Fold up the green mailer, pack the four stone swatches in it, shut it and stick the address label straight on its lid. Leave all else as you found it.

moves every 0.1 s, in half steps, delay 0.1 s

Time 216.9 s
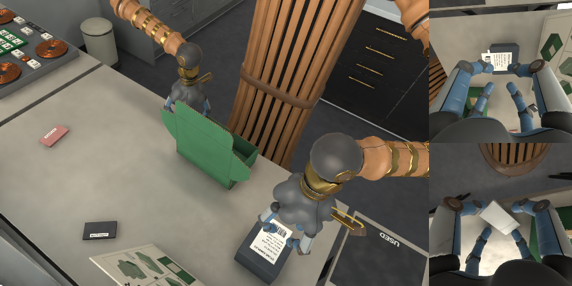C551 R492718452500600500497500400089t500445679i546500679m500554679r456500679e418620520 L557671322500600500511500401050t500535679i534500679m500466678r466500679e658609345

Ri495500500r505500500
Ri495500500r505500500
Ri495500500
Ri495500500r505500500
Ri495500500r505500500
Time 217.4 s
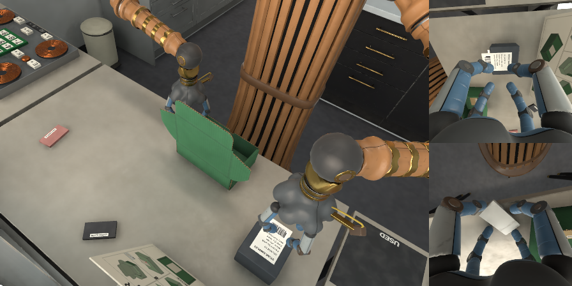C551 R493718452501600500497500400089t500445679i541500679m500554679r461500679e418620520 L557671322500600500511500401050t500535679i534500679m500466678r466500679e658609345

Ri494500500
Rr505500500
Ri494500500r505500500
Ri494500500r505500500
Ri494500500r505500500
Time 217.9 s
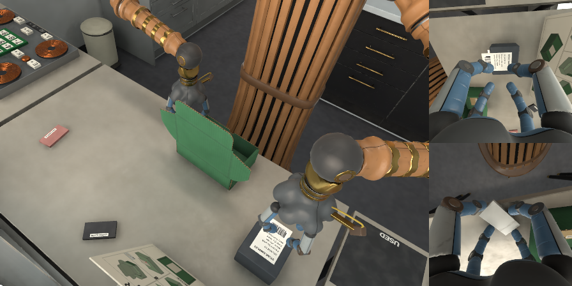C551 R492718452500600500497500400089t500445679i536500679m500554679r467500679e418620520 L557671322500600500511500401050t500535679i534500679m500466678r466500679e658609345

Ri494500500r500501500
Rt500502500i497500499m500498500r503500499
Rt500506499i493500497m500493499r508500497
Rt500507498i490500495m500490497r511500495
Rm500491498
R498502502i491500496r510500496
R498494502
R498486502r509500497
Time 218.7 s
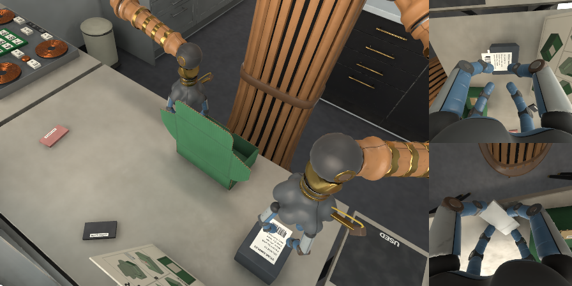C551 R492718451500600500497500400085t500447679i533500679m500552678r468500679e418620520 L557671322500600500511500401050t500535679i534500679m500466678r466500679e658609345

R501482504500498500500
R500482502
R502484502
R502486502
hold
